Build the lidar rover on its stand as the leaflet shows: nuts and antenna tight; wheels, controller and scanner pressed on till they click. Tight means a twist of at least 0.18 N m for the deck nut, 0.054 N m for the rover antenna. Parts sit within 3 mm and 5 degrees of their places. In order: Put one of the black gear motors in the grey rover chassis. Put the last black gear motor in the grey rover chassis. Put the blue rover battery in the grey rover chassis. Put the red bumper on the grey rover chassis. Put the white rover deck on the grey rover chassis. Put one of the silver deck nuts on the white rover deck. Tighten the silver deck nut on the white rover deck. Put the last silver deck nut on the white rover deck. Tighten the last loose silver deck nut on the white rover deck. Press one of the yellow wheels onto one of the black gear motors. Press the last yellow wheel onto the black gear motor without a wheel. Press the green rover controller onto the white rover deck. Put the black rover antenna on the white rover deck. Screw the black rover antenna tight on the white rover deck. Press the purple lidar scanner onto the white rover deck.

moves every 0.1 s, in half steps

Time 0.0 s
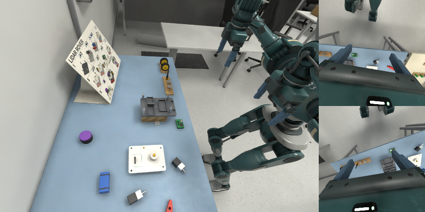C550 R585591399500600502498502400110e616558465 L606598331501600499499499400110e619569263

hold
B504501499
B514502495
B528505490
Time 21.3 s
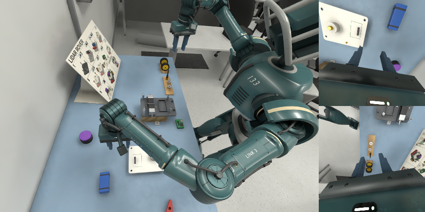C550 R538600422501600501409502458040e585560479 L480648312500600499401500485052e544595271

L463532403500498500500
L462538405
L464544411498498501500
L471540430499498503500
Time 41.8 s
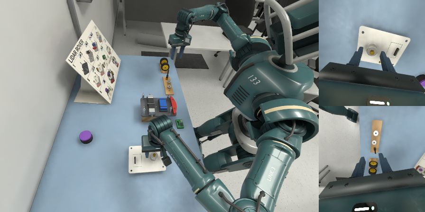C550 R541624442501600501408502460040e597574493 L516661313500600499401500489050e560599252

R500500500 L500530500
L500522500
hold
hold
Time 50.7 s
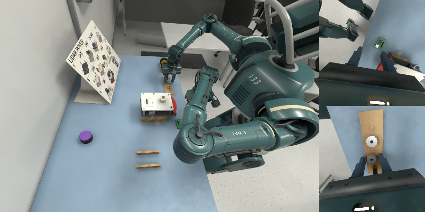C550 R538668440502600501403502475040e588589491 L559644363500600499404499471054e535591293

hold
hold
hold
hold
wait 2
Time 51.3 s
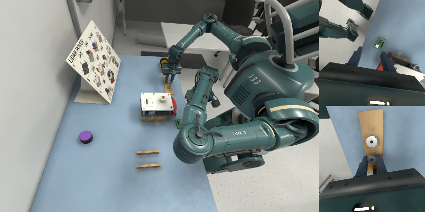C550 R538668440501600501403502475024e588589491 L559644363500600499404499471054e535591293

R499480496500498500500
R494460490500490500500
R478446470500470500500e476472483
R464444450499450498500e455468466
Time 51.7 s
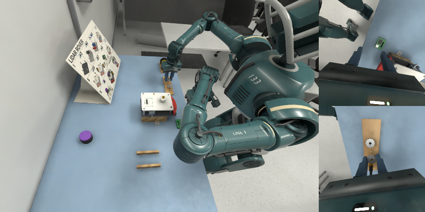C550 R535660436501600501408501461024e587586490 L559644364500600499404499471054e535591293

R450442431500436500500
R445444425500426500500
R444448421500422500500
R446454420500422500500
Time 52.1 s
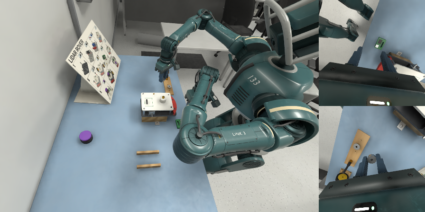C550 R524648420501600502441502419024e573581478 L559644363500600499404499471054e535591293

R444456421500424500500
R441456420500422500500
R441460420498422501500e448488421
R439462419498420501500e452490414
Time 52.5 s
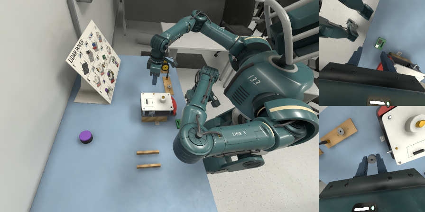C550 R513640405500600502487502401024e561579462 L559644364500600499404499471054e535591293

R439468420501420502500e457496410
R443480423501424502500e463504409
R453494434499436503500
R466510451500452500500
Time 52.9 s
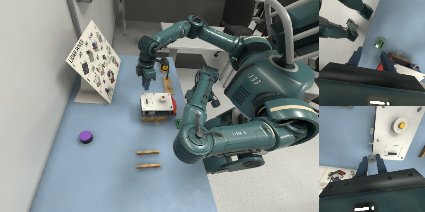C550 R502636389500600501540501408024e553579443 L559644363500600499404499471054e535591293

R481518473501472502500
R494520490
R500512500
hold
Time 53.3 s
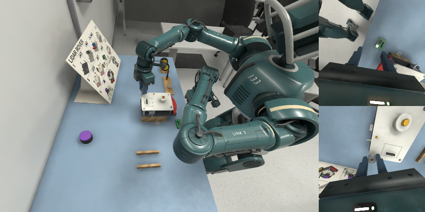C550 R499639385499600501551502414024e552582439 L559644364500600499404499471054e535591293

hold
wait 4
R500506500
R500510500
R500512500
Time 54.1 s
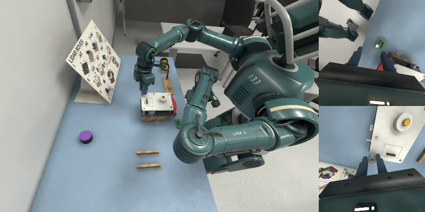C550 R499640385499600502551502414024e552582439 L559644363500600499404499471054e535591293

R500510500
R500510500
R500508500
hold
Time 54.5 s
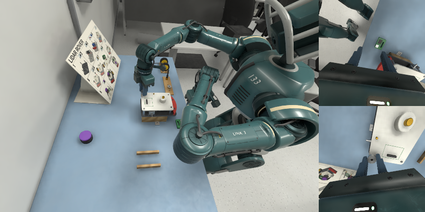C550 R500642385499600501551502414024e552583439 L559644363500600499404499471054e535591293

hold
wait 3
R498502501500544500500
R498502501500590500500
R498502501500612500500
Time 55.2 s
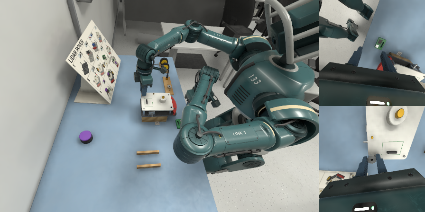C550 R499642385499600502532502405024e552583439 L559644363500600499404499471054e535591293

R498502501500612500500
R498502501500612500500
R498502501500612500500e504486499
R498502501500612500500e503484497
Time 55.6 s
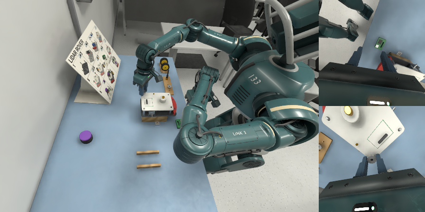C550 R499642385501600502452502412024e552581439 L559644363500600499404499471054e535591293

R500502500500612500500
R498502501500612500500 L498500501
R498500501500612500500
R498500501500612500500
